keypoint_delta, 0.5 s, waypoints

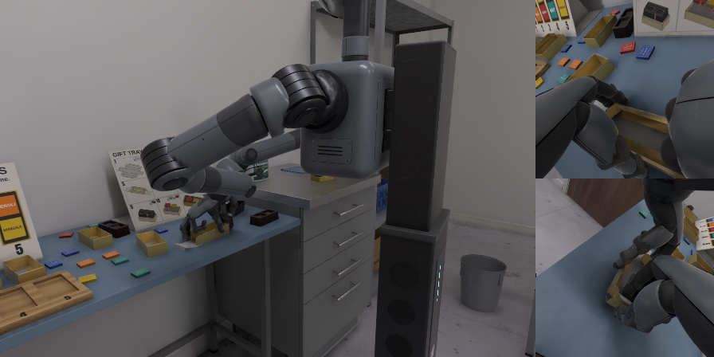R -142 393 1174, 4 100 6, -61 7 -79, 0, tips 17 40 122, 24 53 124, 6 54 123, -14 43 57. L -209 404 1087, 8 98 21, 98 -12 17, 90, tips 17 6 123, 28 -100 125, 6 -100 124, -13 -40 67. Base. Camera 1229, 0 21 98, 100 2 0

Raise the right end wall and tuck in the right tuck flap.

R501493507487503480487498480t501504499i500497499m500499500r500500500 L499505499500498500509502503t500500500i500500500m500502501r500500500 B500500500
